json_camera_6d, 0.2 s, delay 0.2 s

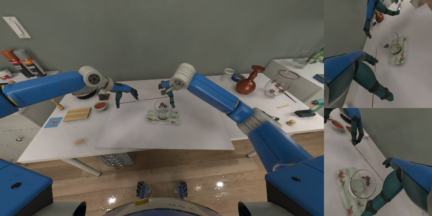R 25 -56 610, 0 67 74, -40 -68 61, 96, tips 15 -36 106, 21 130 107, 4 130 108. L -195 -36 615, 0 67 74, -78 46 -42, 96, tips 15 12 123, 21 -104 125, 4 -106 125. Base. Head 0 48. Camera 591, 0 -67 -74
{"right": {"position": [0.025, -0.056, 0.610], "rotation": [-0.915, 0.300, -0.272, -0.404, -0.682, 0.610], "gripper": 0.096, "thumb": [0.015, -0.036, 0.106], "index": [0.021, 0.130, 0.107], "middle": [0.004, 0.130, 0.108]}, "left": {"position": [-0.195, -0.036, 0.615], "rotation": [0.627, 0.579, -0.522, -0.779, 0.465, -0.421], "gripper": 0.096, "thumb": [0.015, 0.012, 0.123], "index": [0.021, -0.104, 0.125], "middle": [0.004, -0.106, 0.125]}, "base": [0.000, 0.000, 0.000], "head": [0.002, 0.836]}

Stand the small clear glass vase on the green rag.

{"right": {"position": [0.110, -0.045, 0.569], "rotation": [-0.915, 0.299, -0.272, -0.404, -0.679, 0.613], "gripper": 0.096, "thumb": [0.015, -0.036, 0.106], "index": [0.021, 0.130, 0.107], "middle": [0.004, 0.130, 0.108]}, "left": {"position": [-0.195, -0.036, 0.615], "rotation": [0.627, 0.579, -0.521, -0.779, 0.465, -0.421], "gripper": 0.096, "thumb": [0.015, 0.012, 0.123], "index": [0.021, -0.106, 0.125], "middle": [0.004, -0.107, 0.125]}, "base": [0.000, 0.000, 0.000], "head": [0.002, 0.836]}
